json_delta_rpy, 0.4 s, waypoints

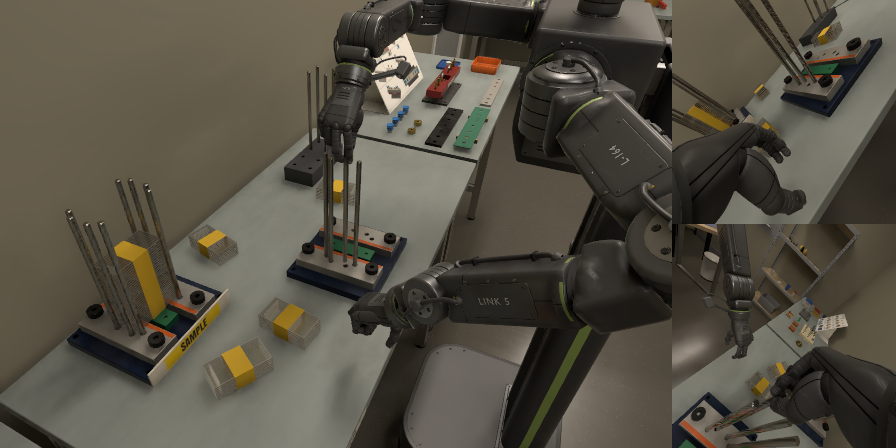R 378 239 304, -1 0 -100, -3 100 0, 1, tips 13 31 104, 20 43 105, 5 46 105, -8 35 49, -18 34 44. L 248 400 73, 0 0 -100, -96 27 0, 43, tips 13 -11 104, 20 -67 105, 5 -67 105, -8 -34 55, -18 -33 50. Base. Camera 103 882 691, 33 -72 -61, -91 -42 1

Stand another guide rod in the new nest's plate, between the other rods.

{"right": {"position": {"x": -0.9, "y": 0.3, "z": -2.2}, "grip": 0.00, "thumb": {"thumb_x": 1.0, "thumb_y": 6.4, "thumb_z": -2.2}, "index": {"index_x": -0.9, "index_y": -3.4, "index_z": -1.3}, "middle": {"middle_x": -0.3, "middle_y": -4.1, "middle_z": -2.0}, "ring": {"ring_x": -0.1, "ring_y": -0.7, "ring_z": 0.4}, "little": {"little_x": 0.3, "little_y": -0.5, "little_z": 0.5}}, "left": {"position": {"x": -0.1, "y": -0.7, "z": 0.2}, "thumb": {"thumb_x": -0.2, "thumb_y": 0.0, "thumb_z": -0.1}, "middle": {"middle_x": 0.0, "middle_y": 0.1, "middle_z": 0.0}, "ring": {"ring_x": -0.1, "ring_y": -0.1, "ring_z": -0.9}, "little": {"little_x": 0.1, "little_y": 0.0, "little_z": -0.2}}, "base": {"forward": 0.1, "left": -0.3, "turn_left": -0.1}}
